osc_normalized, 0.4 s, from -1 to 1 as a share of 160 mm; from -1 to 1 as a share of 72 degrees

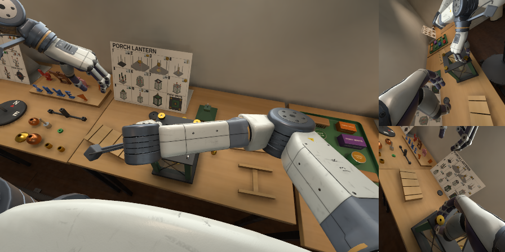R 330 203 984, -1 1 -100, 88 48 0, 19, tips 14 28 124, 24 63 125, 6 62 125, -10 40 58, -22 41 52. L 425 393 1107, 0 0 -100, -25 97 0, 44, tips 15 -17 124, 24 -77 125, 6 -76 125, -10 -40 66, -21 -39 59. Base. Head 14 55. Camera 120 17 1454, 56 14 -82, 24 -97 0

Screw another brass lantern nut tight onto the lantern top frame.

[0.001, 0.004, 0.001, -0.004, -0.002, 0.234, 0.40, -0.004, -0.040, -0.004, 0.002, 0.044, 0.001, 0.001, 0.043, 0.006, 0.000, 0.000, 0.000, 0.000, 0.000, 0.000, 0.000, 0.000, 0.000, 0.000, 0.000, 0.000, 0.09, 0.000, 0.000, 0.000, 0.000, 0.000, 0.000, 0.000, 0.000, 0.000, 0.000, 0.000, 0.000, 0.000, 0.000, 0.000, 0.000, 0.000, 0.000, 0.000, 0.000]
